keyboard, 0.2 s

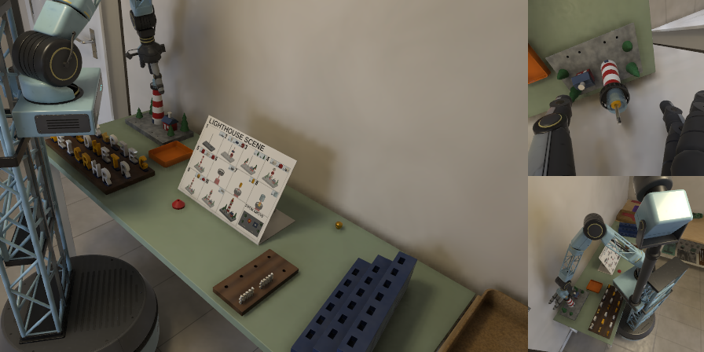R -424 716 1861, 10 98 19, -42 -13 90, 152, tips 0 -90 177, 30 125 157, 0 89 179, -30 124 158. Base. Camera 951, 4 54 84, 100 -8 0

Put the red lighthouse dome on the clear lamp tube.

> r7 s1 thumb 0 5 0 middle 0 -3 -1
